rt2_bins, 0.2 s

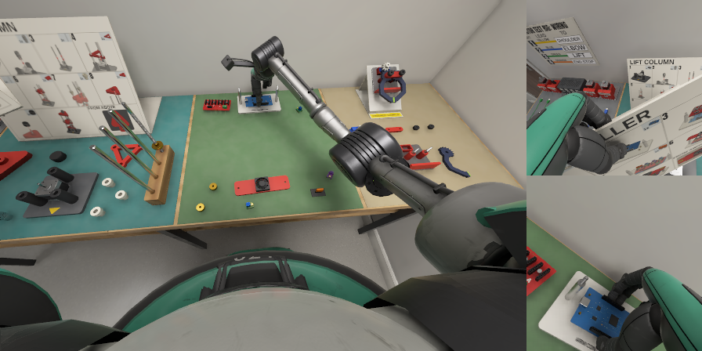R 678 -46 884, -1 2 -100, 100 2 -1, 51, tips 14 12 124, 23 78 126, 7 78 126, -10 43 56, -22 42 51. L 344 626 1322, 7 -27 -96, -79 -60 11, 0, tips 16 -35 124, 21 -47 125, 5 -48 123, -13 -47 122, -28 -49 109. Base. Head -6 56. Camera 110 -7 1312, 48 -6 -87, -10 -99 1

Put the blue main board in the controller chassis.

0 128 128 140 128 128 128 109 128 126 128 128 130 128 128 130 128 128 128 128 128 128 128 128 128 128 128 128 128 254 128 128 128 128 128 128 128 128 128 128 128 128 128 128 128 128 128 128 128 128
